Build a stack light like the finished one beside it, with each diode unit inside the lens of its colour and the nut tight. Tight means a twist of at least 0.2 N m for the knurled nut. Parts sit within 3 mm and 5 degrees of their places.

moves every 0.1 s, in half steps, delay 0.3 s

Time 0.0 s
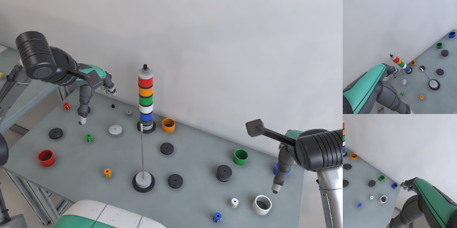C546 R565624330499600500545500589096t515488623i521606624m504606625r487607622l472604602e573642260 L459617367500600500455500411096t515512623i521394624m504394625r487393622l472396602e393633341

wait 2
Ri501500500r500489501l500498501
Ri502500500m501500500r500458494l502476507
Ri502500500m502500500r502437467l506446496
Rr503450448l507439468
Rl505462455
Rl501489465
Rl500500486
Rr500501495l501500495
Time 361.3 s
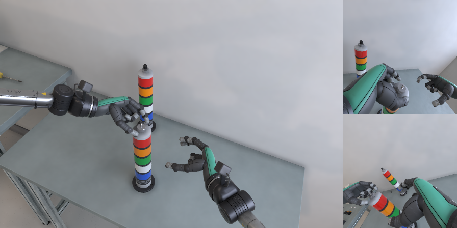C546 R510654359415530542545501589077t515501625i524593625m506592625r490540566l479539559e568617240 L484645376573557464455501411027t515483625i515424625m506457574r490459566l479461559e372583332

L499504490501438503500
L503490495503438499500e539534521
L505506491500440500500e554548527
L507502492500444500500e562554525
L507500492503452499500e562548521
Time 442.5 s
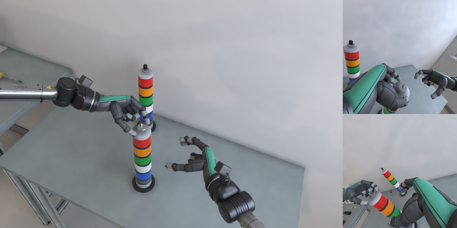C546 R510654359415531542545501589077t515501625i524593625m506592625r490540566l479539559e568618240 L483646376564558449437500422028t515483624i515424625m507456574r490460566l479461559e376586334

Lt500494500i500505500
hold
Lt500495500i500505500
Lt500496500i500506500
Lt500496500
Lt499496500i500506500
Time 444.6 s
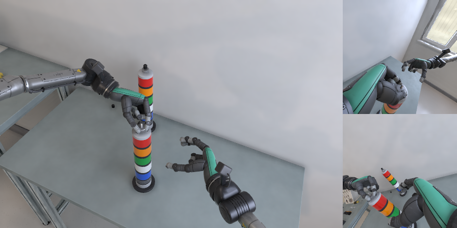C546 R511654359415530543545501589077t515501625i524593625m506592625r490540566l479539559e568619240 L485646375527557422405500468002t517467624i516444625m507456569r490460561l479461555e405596340

Lm500500497
Lt500479492i503520491
Lt500494498i501506498m500500501
Lt500501500i499500500r500500501l500500501
Lt499501500i498499500
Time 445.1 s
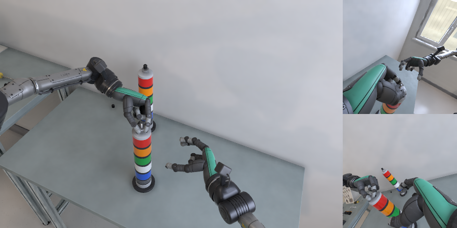C546 R511654359415530543545500589077t515501625i524593625m506592625r490540566l479539559e568618240 L485646374523557421404500473000t517466624i517445625m507456565r490459557l479460552e408598340

Lt499501499i499499499
Lt499500499i499500499
Lt499503499i499495499m500500502r500501501l500501501
Lt498509500i499489499m500499503r500501504l500502503
Lt497515499i499483498m500499504r500501504
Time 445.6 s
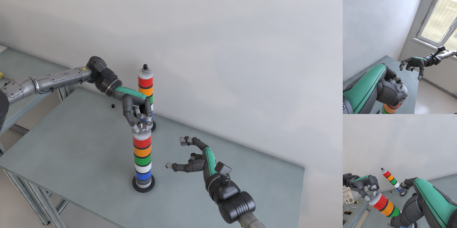C546 R511654359415530542545501589077t515501625i524593625m506592625r490540566l479539559e568618240 L485646375523557421404500472007t518470625i517440626m507456566r490459558l479460553e409598340

Lt498512500i499486499m499499504r500501503l500500504
Lt499504500i500495500m499501505r500500504l500499504
Lt500498501i500501501
Lm500501503r500499503l500500502
hold
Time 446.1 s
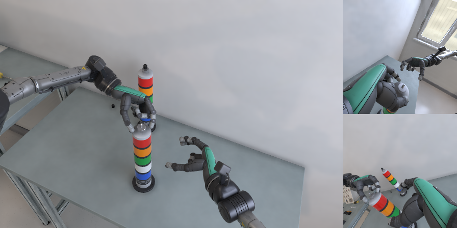C546 R510654359415531542545501589077t515501625i524593625m506592625r490540566l479539559e568618240 L484646376523557421404500472031t515484624i515423624m506455570r490460562l479461556e409598340

hold
L498494499500492500500
L498486496500482500500
L493476496498468499500
L491470495497454498500e397446485
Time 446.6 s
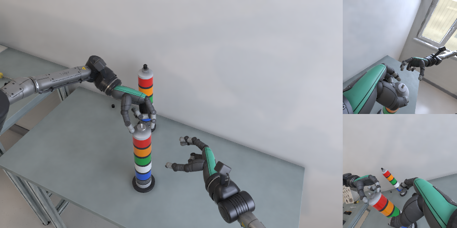C546 R510654359415531542545501589077t515501625i524593625m506592625r490540566l479539559e568618240 L485646376524557422404500471028t515482625i515423625m506456574r490459566l479461560e409598340

Re500498500 L491466495496442495500
L491462492494434494500e388454465
Re501512498 L490478489494430494500
L497468493499430495500
L497496489498432499500
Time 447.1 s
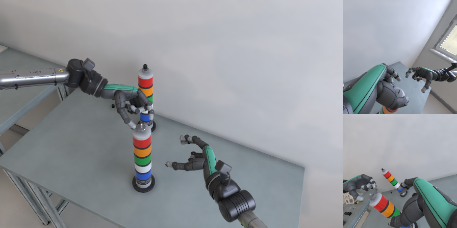C546 R511653360415530543545500589077t515501625i524593625m506592625r490540566l479539559e568617241 L484639376549555432418501442028t515482625i515423625m506456574r490459566l479461560e387587338

L502482492502434504500
L501494491503438514500e499448486
L502498492504446521500e516458496
L502504492502458536500e539446500
L505500496503472546500e562430502
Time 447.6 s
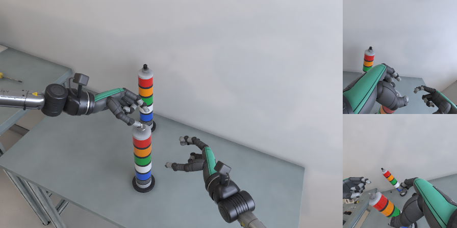C546 R510654359415531542545501589077t515501625i524593625m506592625r490540566l479539559e568618240 L484634375582553478473501404028t515482625i515423625m506456574r490459566l479461560e368579329

L505498499502488555500e568432499
L509496501500500558500e567448501
L512500500499510560500e563474508
L513500498502518559500e556494515
L510502499502522555500e549508520
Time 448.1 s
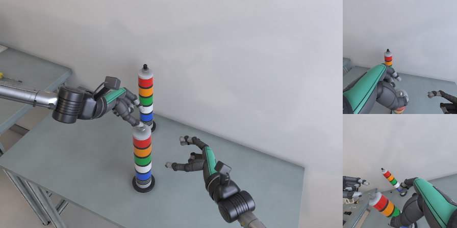C546 R510654359415530542545501589077t515501625i524593625m506592625r490540566l479539559e568618240 L484634375561580501500501400028t515482625i515423625m506456574r490459566l479461560e378564328

L509502501503524549500e544516520
L507504500505524543500e537516515
L505504499506524534500
L504500500504518524500
L502500501505512515500
